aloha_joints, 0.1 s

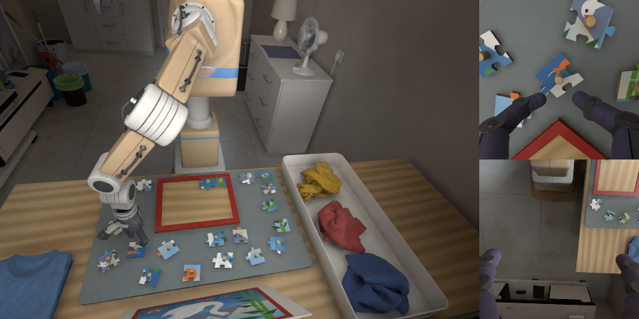R joints 164 -19 -132 72 7 83 147, 279 54 616, 0 0 -100, 0 100 0, 126, tips 0 -74 146, 0 74 147. L joints 60 73 -113 86 -38 -5 -121, 234 538 74, 0 0 -100, 73 -68 0, 28, tips 0 23 146, 0 -22 146. Torso joints 669. Base. Camera 59 970 805, -21 -71 -68, -98 19 10
[1.052, 1.278, -1.967, 1.495, -0.665, -0.085, -2.109, 0.23, 0.000, 0.023, 0.146, 0.000, -0.022, 0.146, 2.869, -0.338, -2.308, 1.257, 0.119, 1.452, 2.572, 1.00, 0.000, -0.074, 0.146, 0.000, 0.074, 0.147, 0.669, 0.000, 0.000, 0.000]

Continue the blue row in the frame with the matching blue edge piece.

[1.059, 1.257, -1.974, 1.443, -0.666, -0.052, -2.197, 0.23, 0.000, 0.022, 0.146, 0.000, -0.023, 0.146, 2.869, -0.337, -2.308, 1.257, 0.119, 1.452, 2.572, 1.00, 0.000, -0.074, 0.146, 0.000, 0.074, 0.147, 0.669, 0.000, 0.000, 0.000]
